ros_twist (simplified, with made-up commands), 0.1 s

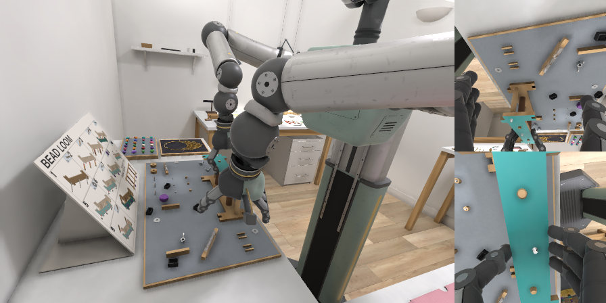R 402 -140 119, -9 0 -100, -98 15 9, 44, tips 0 -31 145, 23 30 146, 0 30 146, -23 31 146. L 499 105 148, -15 -38 -91, 93 -36 0, 126, tips 0 76 145, 23 -74 147, 0 -74 147, -23 -74 147. Camera 720 466 456, -43 -82 -37, -90 43 9

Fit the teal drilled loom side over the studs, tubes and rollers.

right_twist: {linear: {x: 0.003, y: -0.003, z: -0.012}, angular: {x: 0.00, y: 0.00, z: 0.00}}
right_gripper: {position: 0.029}
right_thumb: {thumb_x: 0.000, thumb_y: 0.000, thumb_z: 0.000}
right_index: {index_x: 0.000, index_y: 0.000, index_z: 0.000}
right_middle: {middle_x: 0.000, middle_y: 0.000, middle_z: 0.000}
right_ring: {ring_x: 0.000, ring_y: 0.000, ring_z: 0.000}
left_twist: {linear: {x: 0.000, y: 0.000, z: 0.000}, angular: {x: 0.00, y: 0.00, z: 0.00}}
left_gripper: {position: 0.126}
left_thumb: {thumb_x: 0.000, thumb_y: 0.000, thumb_z: 0.000}
left_index: {index_x: 0.000, index_y: 0.000, index_z: 0.000}
left_middle: {middle_x: 0.000, middle_y: 0.000, middle_z: 0.000}
left_ring: {ring_x: 0.000, ring_y: 0.000, ring_z: 0.000}
